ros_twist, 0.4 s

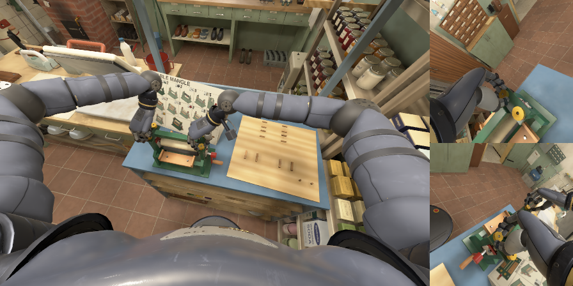R 428 75 221, 0 -1 -100, -27 96 -1, 16, tips 15 31 124, 24 63 126, 6 61 125, -10 41 57, -22 41 52. L 463 305 222, 0 -1 -100, 87 -49 1, 17, tips 16 -31 125, 23 -62 124, 6 -64 125, -10 -41 57, -22 -41 52. Base. Camera 120 2 750, 52 3 -85, 6 -100 0

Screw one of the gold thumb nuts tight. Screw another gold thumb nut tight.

right_twist: {linear: {x: -0.003, y: 0.001, z: 0.001}, angular: {x: 0.01, y: 0.01, z: -0.09}}
right_gripper: {position: 0.001}
right_thumb: {thumb_x: 0.000, thumb_y: 0.000, thumb_z: 0.000}
right_index: {index_x: 0.000, index_y: 0.000, index_z: 0.000}
right_middle: {middle_x: 0.000, middle_y: 0.000, middle_z: 0.000}
right_ring: {ring_x: 0.001, ring_y: 0.004, ring_z: -0.002}
right_little: {little_x: -0.001, little_y: 0.002, little_z: -0.002}
left_twist: {linear: {x: 0.000, y: -0.001, z: 0.001}, angular: {x: 0.02, y: 0.00, z: -0.11}}
left_gripper: {position: 0.002}
left_thumb: {thumb_x: 0.000, thumb_y: 0.000, thumb_z: 0.000}
left_index: {index_x: 0.000, index_y: 0.000, index_z: 0.000}
left_middle: {middle_x: 0.000, middle_y: 0.000, middle_z: 0.000}
left_ring: {ring_x: 0.001, ring_y: -0.004, ring_z: -0.003}
left_little: {little_x: -0.001, little_y: -0.002, little_z: -0.002}
cmd_vel: {linear: {x: 0.000, y: 0.000}, angular: {z: 0.000}}
